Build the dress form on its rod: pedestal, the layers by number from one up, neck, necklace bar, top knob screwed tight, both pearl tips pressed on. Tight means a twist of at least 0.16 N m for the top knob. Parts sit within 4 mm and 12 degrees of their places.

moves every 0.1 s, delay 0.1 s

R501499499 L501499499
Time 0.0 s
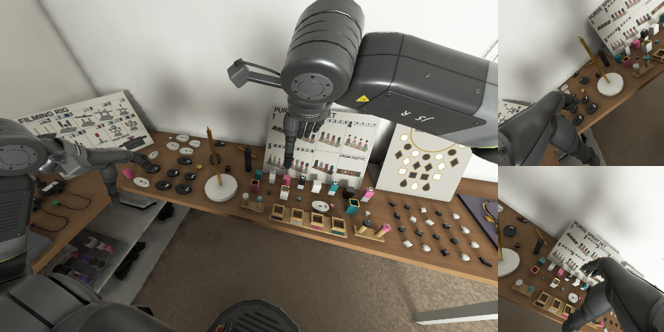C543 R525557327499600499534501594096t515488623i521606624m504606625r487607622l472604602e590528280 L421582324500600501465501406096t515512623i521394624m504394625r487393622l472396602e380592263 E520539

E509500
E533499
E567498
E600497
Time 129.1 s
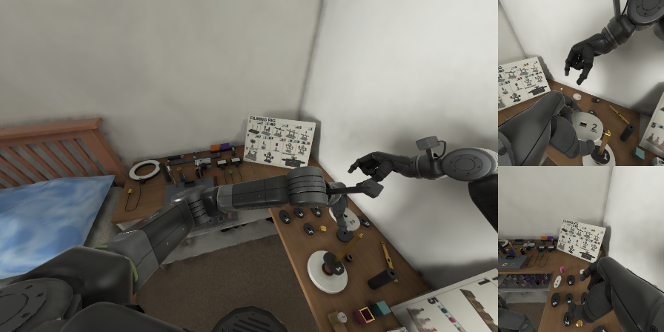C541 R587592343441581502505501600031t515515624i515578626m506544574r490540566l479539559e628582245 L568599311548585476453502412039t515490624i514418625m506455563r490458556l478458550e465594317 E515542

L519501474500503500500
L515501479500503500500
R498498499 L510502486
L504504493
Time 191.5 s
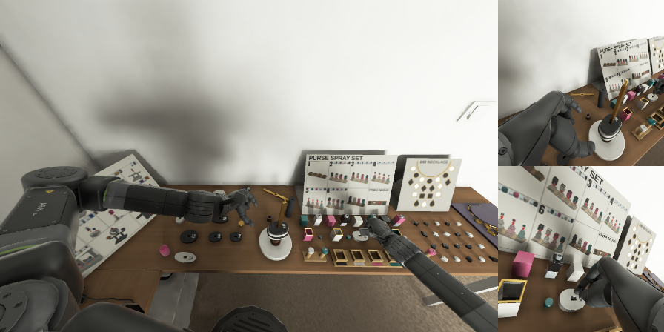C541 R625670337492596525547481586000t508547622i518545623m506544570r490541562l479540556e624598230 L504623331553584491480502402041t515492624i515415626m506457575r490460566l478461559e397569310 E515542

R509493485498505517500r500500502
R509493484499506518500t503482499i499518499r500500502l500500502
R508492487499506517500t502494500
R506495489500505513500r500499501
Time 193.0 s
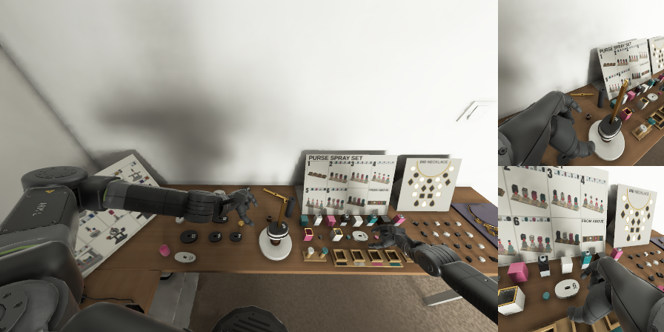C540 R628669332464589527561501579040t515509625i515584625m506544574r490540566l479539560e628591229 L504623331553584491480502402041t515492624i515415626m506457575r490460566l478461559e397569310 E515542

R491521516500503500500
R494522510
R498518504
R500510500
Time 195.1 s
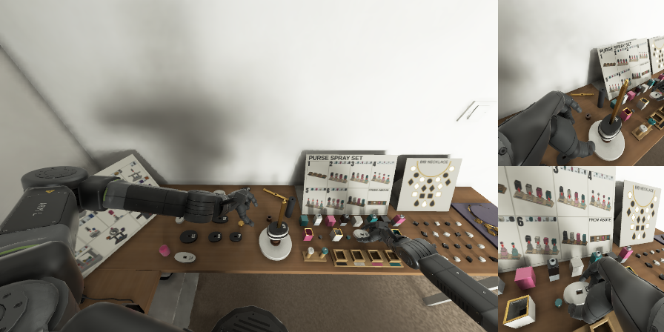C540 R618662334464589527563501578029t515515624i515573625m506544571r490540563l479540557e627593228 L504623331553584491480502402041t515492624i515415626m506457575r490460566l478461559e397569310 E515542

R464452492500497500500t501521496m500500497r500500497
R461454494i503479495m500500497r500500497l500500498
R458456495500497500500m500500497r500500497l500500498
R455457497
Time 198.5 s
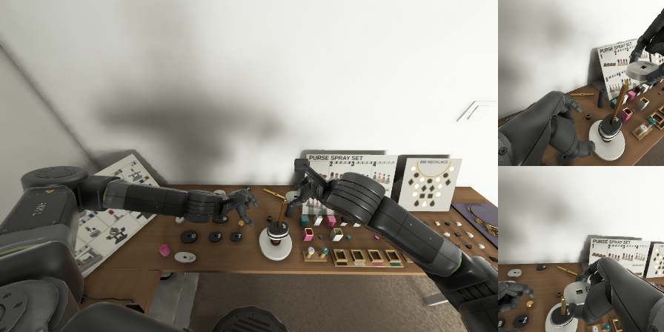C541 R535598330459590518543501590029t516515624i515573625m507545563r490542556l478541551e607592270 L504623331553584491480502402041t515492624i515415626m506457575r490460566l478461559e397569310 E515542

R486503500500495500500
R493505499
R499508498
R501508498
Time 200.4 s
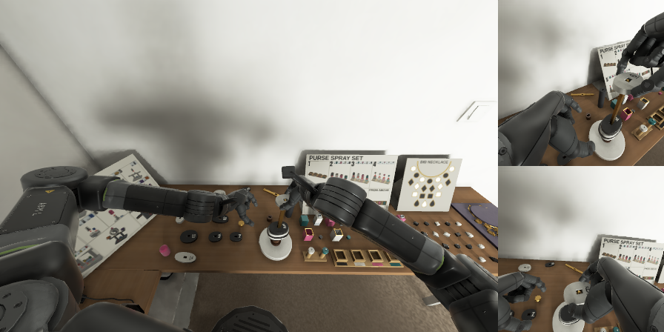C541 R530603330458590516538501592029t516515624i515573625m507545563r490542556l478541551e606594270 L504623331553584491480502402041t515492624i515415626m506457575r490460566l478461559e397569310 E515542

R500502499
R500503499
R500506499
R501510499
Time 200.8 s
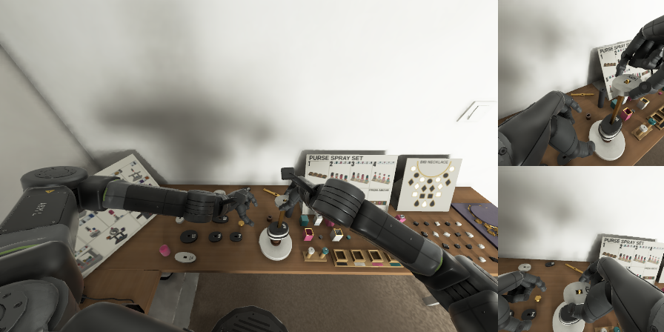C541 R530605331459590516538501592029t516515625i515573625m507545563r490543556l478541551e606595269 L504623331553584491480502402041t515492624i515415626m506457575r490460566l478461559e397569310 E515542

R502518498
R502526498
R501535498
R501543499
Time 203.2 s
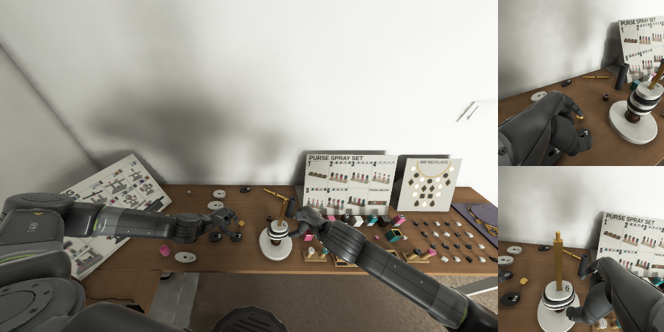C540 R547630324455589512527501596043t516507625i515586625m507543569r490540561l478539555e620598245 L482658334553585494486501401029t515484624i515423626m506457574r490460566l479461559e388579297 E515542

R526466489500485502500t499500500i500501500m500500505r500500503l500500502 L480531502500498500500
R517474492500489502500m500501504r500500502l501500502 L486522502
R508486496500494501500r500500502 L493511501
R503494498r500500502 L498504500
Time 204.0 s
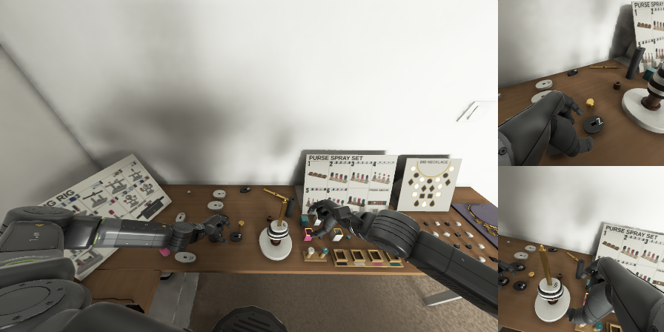C540 R553621321453588506514501599044t515507625i515586625m507544574r490540566l478539559e629585239 L478667334553585494488501401030t515484624i515422625m506457575r490460566l479461559e388583294 E515542

hold
R500499500
hold
R500500501 L501499500
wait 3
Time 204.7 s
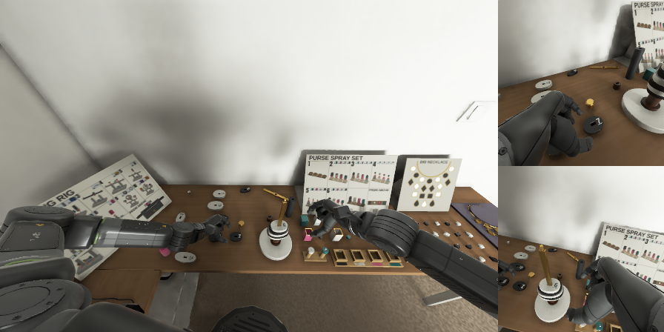C540 R553621321453588506514501599044t515507625i515586625m507544574r490540566l478539559e629585239 L478667334553585494488501401030t515484624i515422625m506457575r490460566l479461559e388583294 E515542

L509505501501497500500
L517512503501494500500e516517509
L522520504500493500500
L518523506500494501500
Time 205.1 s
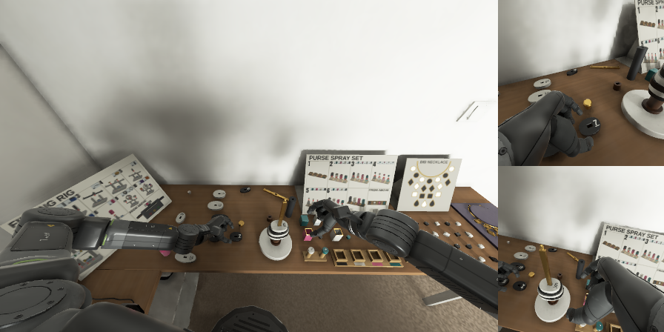C540 R553621321453588506514501599044t515507625i515586625m507544574r490540566l478539559e629585239 L483671336553585498494502400030t515485624i515422625m506457575r490460566l479461559e393588297 E515542

L511522503
L504517501
L500510499
hold
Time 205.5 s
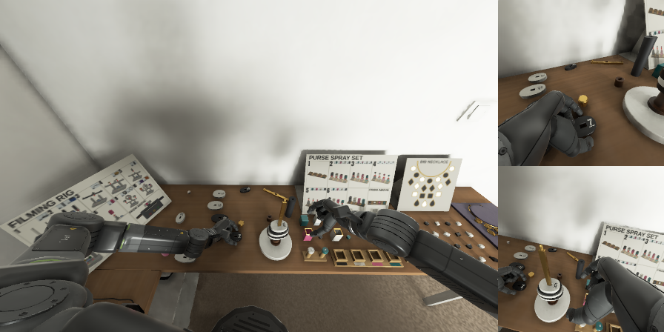C540 R553621321453588506514501599044t515507625i515586625m507544574r490540566l478539559e629585239 L486678337553585499497502400030t516485624i515422625m506457575r490460566l479461559e397594297 E515542

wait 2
Lt499496500i500503500
Lt499494500i500505500
hold
Li500505500
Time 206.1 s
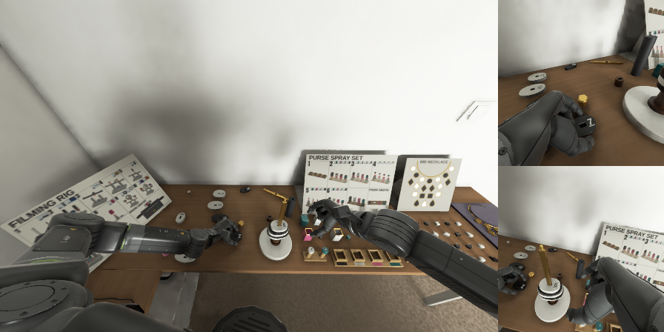C540 R553621321453588506514501599044t515507625i515586625m507544574r490540566l478539559e629585239 L486678337553585499496501400026t516482625i516425625m506457575r490460566l479461559e397594297 E515542

Lt498495500i499505500
Li499505500
Lt499500500i500503500
Lt500492498i501508498m500500499r500500499
L499500499t500485496i502515496m500500497r500500497l500500498
L500489499t500478494i502520494
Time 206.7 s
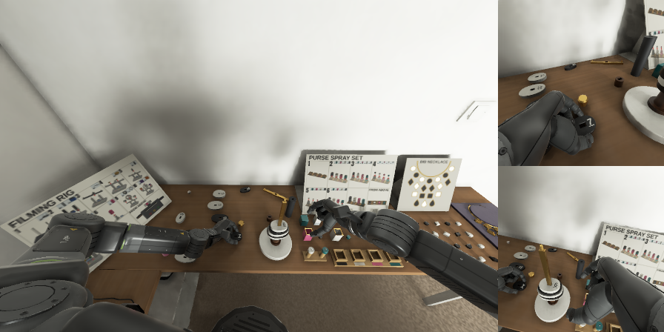C540 R553621321453588506514501599044t515507625i515586625m507544574r490540566l478539559e629585239 L486678336553585500497502400021t517479624i516429625m506457573r490460565l479461559e397594297 E515542

L501474499500499500500t500479495i502519495m500500497r500500497l500500497
L505459500500498500500t501486497i502513497m500500497r500500497e492479507
L509450501500498500500t500492499i501508499m500500497r500500497l501500498e493477509
L512446502500497500500t501491498i501509498m500500497r500500497l501499498e497478511
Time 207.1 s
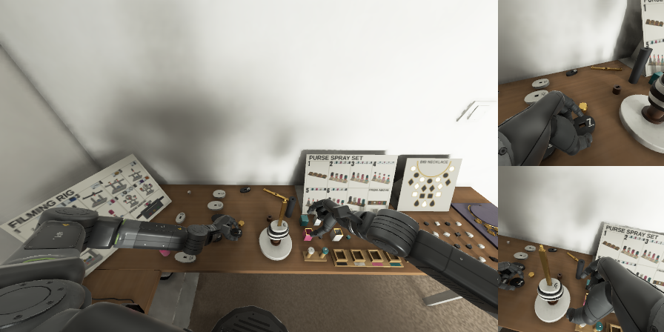C540 R553621321453588506514501599044t515507625i515586625m507544574r490540566l478539559e629585239 L488662337553585501499502400021t515479624i515429625m506457569r490460561l479460555e395588299 E515541

L515446501500497500500t501488498i501511498m500500497r500500497l500499498e499481511
L517446500500497500500t501486497i501514497m500500497l500500498e502482513
L517447500500497500500t501484497i502516497m500500497r500499498l500500498
L518448499500497500500t501482496i502518496m500500497l500499498
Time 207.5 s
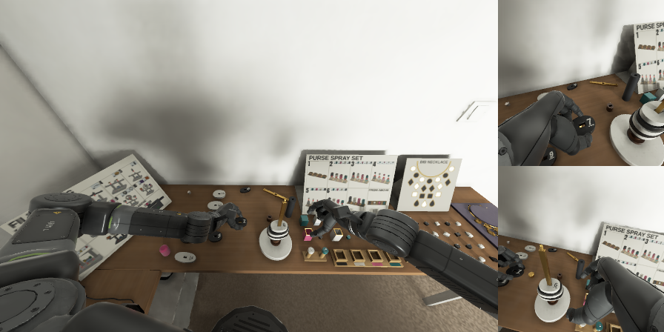C541 R553621321453588506514501599044t515507625i515586625m507544574r490540566l478539559e629585239 L495640337553585504504502400021t516478624i515429626m507457565r491460558l479460552e395581304 E515542

L520449498500497500500t502480495i503519495m500499498r499499498
L522449499500497499500t501482496i502517495r499499499l500499499e516486520
L524451499500497500500t502480495i503519494m500499499
L526451498500497500500m500499499r500498499
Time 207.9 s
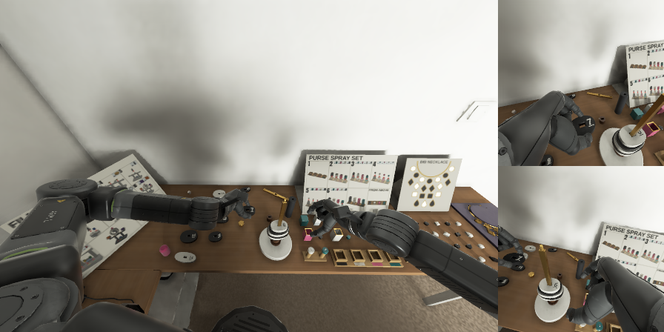C540 R553621321453588506514501599044t515507625i515586625m507544574r490540566l478539559e629585239 L502623337553585506508502400021t516478624i515429625m506456563r490459557l478458551e401576311 E515542

L528453495i503519495
L528454494500497500500t502482496i502517496
L528456492500497500500t501488498i501511498e537484525
L523463493t500492499i500508499
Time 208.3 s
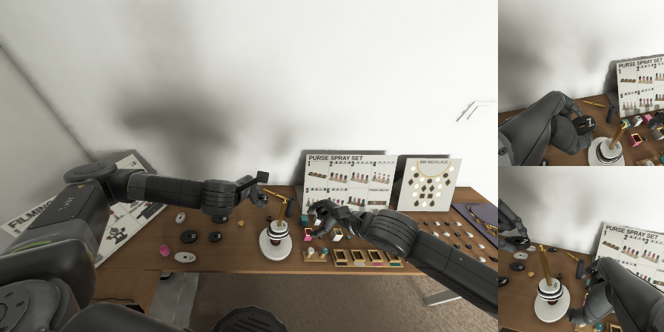C541 R553621321453588506514501599044t515507625i515586625m507544574r490540566l478539559e629585239 L513605335553585508512502401022t516478624i515429625m506455563r490457556l478458551e414571321 E515542

L517473495500498500500t501491498i501509498
L508485497
L503493498i501509498
Lt500491499
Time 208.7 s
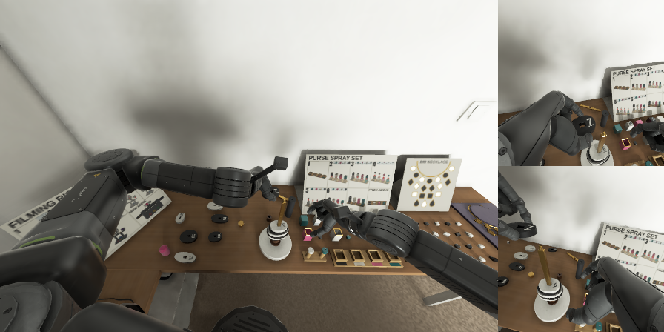C541 R553621321453588506514501599044t515507625i515586625m507544574r490540566l478539559e629585239 L518598333552585509514501401022t516479624i515429625m506455563r490457556l478458551e421568324 E515542

hold
hold
hold
hold
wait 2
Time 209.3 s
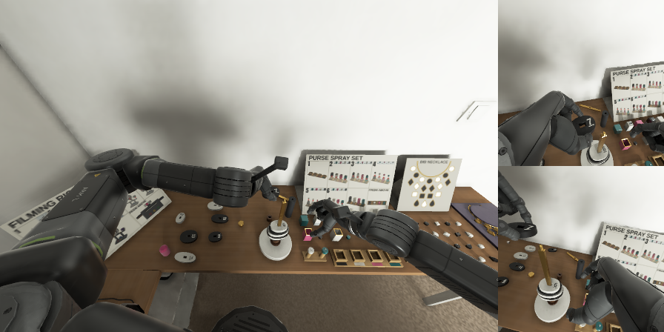C541 R553621321453588506514501599044t515507625i515586625m507544574r490540566l478539559e629585239 L518598333552585508514502401022t516479625i515429625m506455563r490457556l478458551e421568324 E515542

L498499499
hold
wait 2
L507499496
L515499493
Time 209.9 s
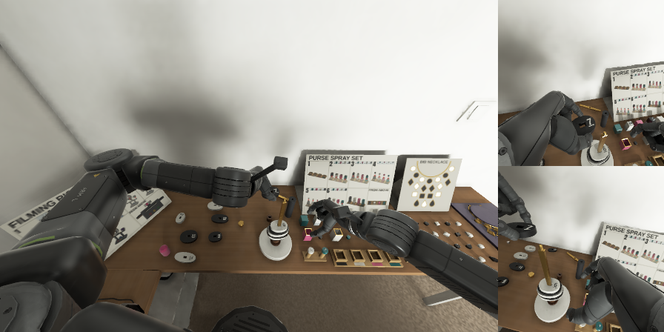C541 R553621321453588506514501599044t515507625i515586625m507544574r490540566l478539559e629585239 L518598333552585509514502401022t516479625i515429625m506455563r490457556l478458551e422568324 E515542

L521499491500501500500
L522500491
L518502492e523501505
L513504494e515501504
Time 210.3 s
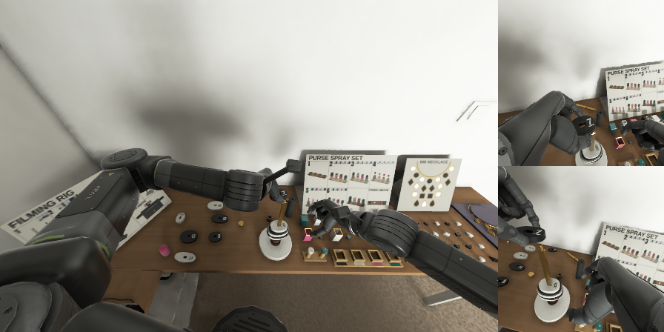C541 R553621321453588506514501599044t515507625i515586625m507544574r490540566l478539559e629585239 L526598330552585508513501401022t516479625i515429625m506455563r490457556l478458551e431570327 E515542

L506506497
L502508499
L499508499
L499506499
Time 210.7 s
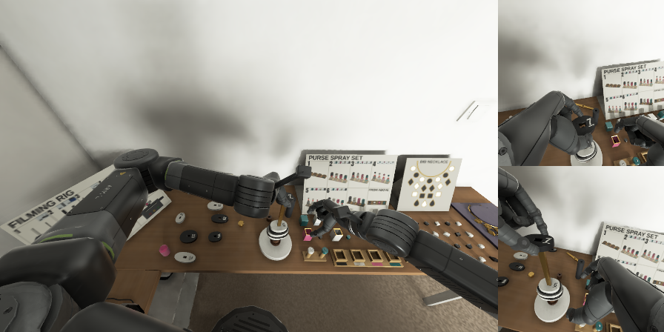C541 R552621321453588506514501599044t515507625i515586625m507544574r490540566l478539559e629585239 L529601330552585508513501401022t516479625i515429625m506455563r490457556l478458551e434571327 E515542

L499503499
hold
hold
hold
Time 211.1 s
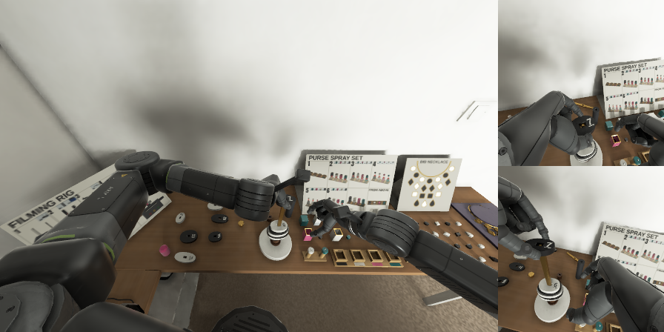C541 R553621321453588506514501599044t515507625i515586625m507544574r490540566l478539559e629585239 L529603329552585508513501401022t516479625i515429625m506455563r490457556l478458551e433572327 E515542

hold
L500499499
hold
L500500500
L499501500
L499503499
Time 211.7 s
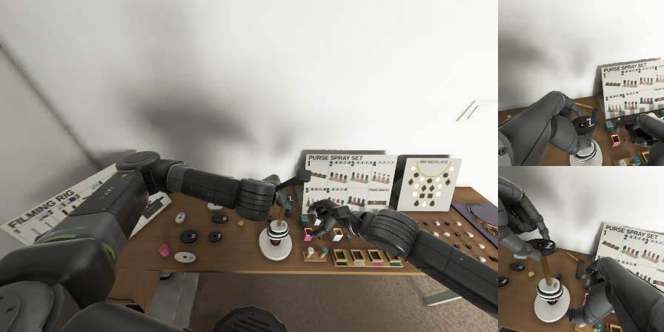C541 R553621321453588506514501599044t515507625i515586625m507544574r490540566l478539559e629585239 L529603330552585508513501401022t516479625i515429625m506455563r490457556l478458551e434572327 E515542

L499504498
L499506499
L500510499
L500520500
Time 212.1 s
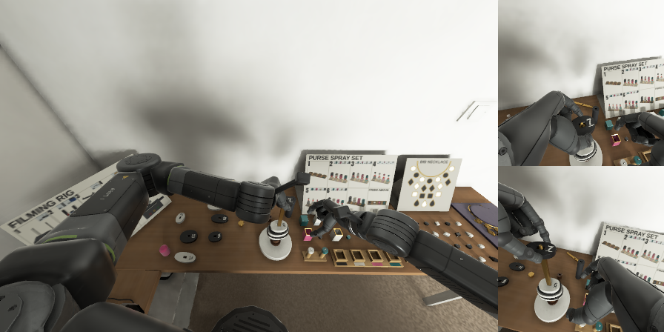C541 R553621321453588506514501599044t515507625i515586625m507544574r490540566l478539559e629585239 L529606330552585508513502401022t516479625i515429625m506455563r490457556l478458551e434574326 E515542

L500531500e497515495
L500544499e496520493
L501553498e499526490
L501555498e498528489
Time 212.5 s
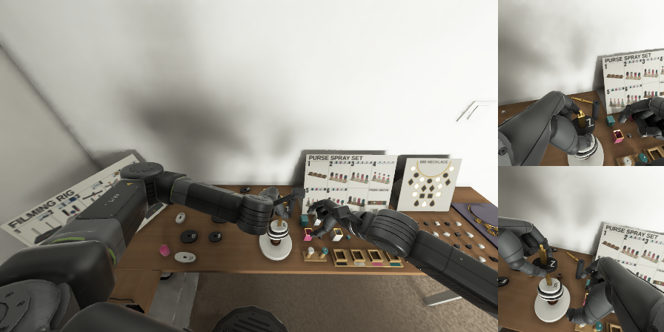C540 R553621321453588506514501599044t515507625i515586625m507544574r490540566l478539559e629585239 L529622330552585508513501401022t515479624i515429625m506455563r490457556l478458551e433582324 E515542

L500550499e498525489
L499538499t502490498e498518491
L499525499t502491498e499511494
L499511500t502490498
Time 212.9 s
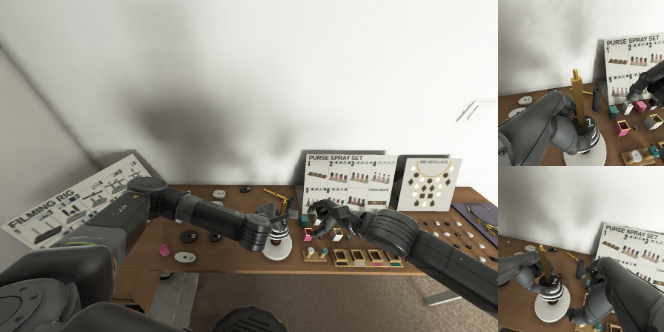C541 R553621321453588506514501599044t515507625i515586625m507544574r490540566l478539559e629585239 L529639329552585508513501401022t515479624i515429625m506455563r490457556l478458551e432590320 E515541

L499504500t502491499
Li501508499
Lt501489498i501510498
Lt501487497i502512497
Lt501493499i501506499
Lt500501500i500499500
Lt500501500
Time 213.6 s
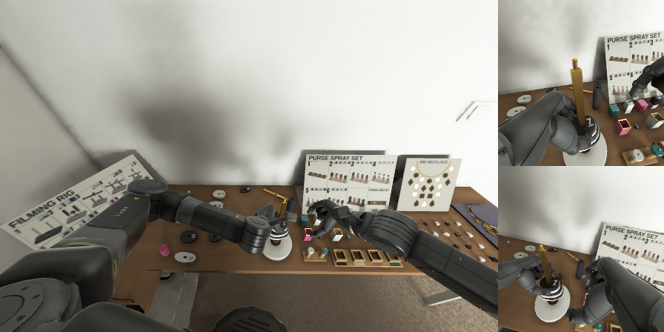C540 R553621321453588506514501599044t515507625i515586625m507544574r490540566l478539559e629585239 L529640330552585508513502401024t516480624i515427625m506455563r490457556l478458551e432590320 E515542

Lt500502500i500498500
Lt500502500i500498500
L499498499t500503500i500497500
L499498499t500506500i500494500m500501504r500500503l500501501
Lt499505500m500502507r500501504l500502505
Lt499503500m500502507r500503505l500501504
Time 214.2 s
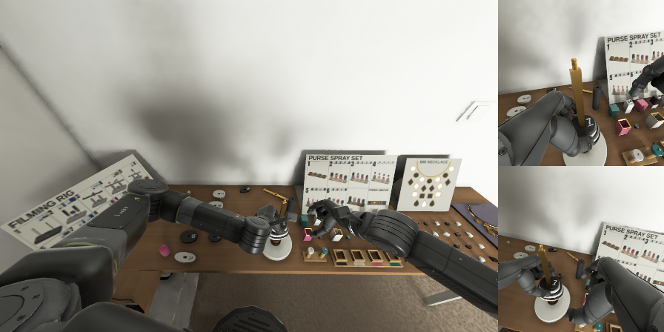C541 R553621321453588506514501599044t515507625i515586625m507544574r490540566l478539559e629585239 L529640330552585508513501401032t516486624i515421625m506456566r490458559l478460553e432590320 E515542

Lm500500506r500502505l500501502
Lm500500505r500500504l500500502
Lr500499503
L493494499m500500502r500500502
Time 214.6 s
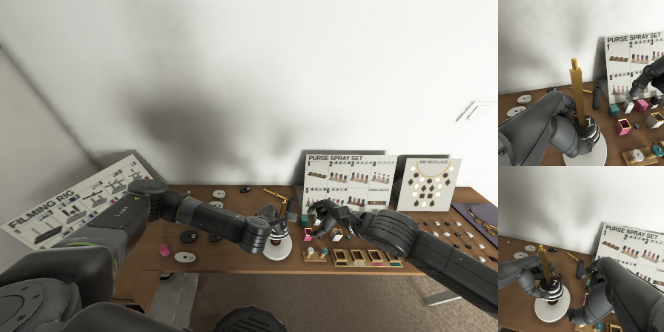C541 R553621321453588506514501599044t515507625i515586625m507544574r490540566l478539559e629585239 L529640330552585508513501401033t515487624i515421625m506457573r490459564l478460557e432590320 E515542

L484487497l501500502
L471482496500498500500r500501501
L457483496500495500500r500500501e464488494
L448489498500490500500r500500501l500500501e460490489
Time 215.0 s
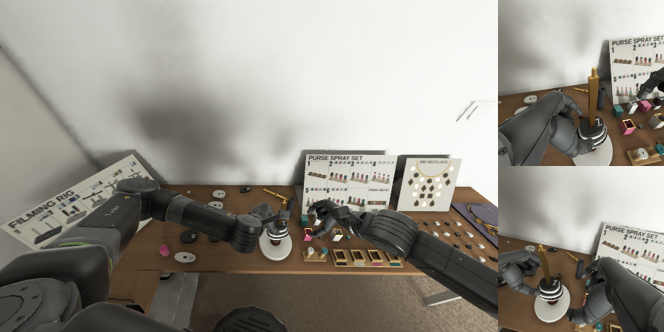C541 R553621321453588506514501599044t515507625i515586625m507544574r490540566l478539559e629585239 L516634329552585510517502402033t515487624i515421625m506457574r490460566l479460558e423587319 E515541

L445496500500485500500e462495485
L446504502500481500500l500501501e466499483
L447508504500480500500e469500482
L448512506500481500500e470499481
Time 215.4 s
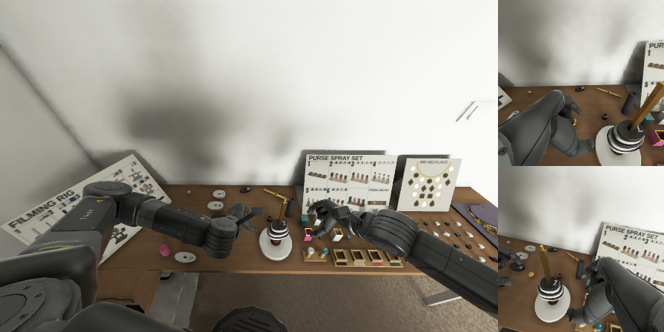C540 R553621321453588506514501599044t515507625i515586625m507544574r490540566l478539559e629585239 L495635330548585523541501409033t515487624i515421625m506457574r490460566l479461560e409585312 E515541

L448515509500481500500e472499480
L449517510500480500500e475498481
L451518510500480500500e479498483
L452518511500480500500e482498484
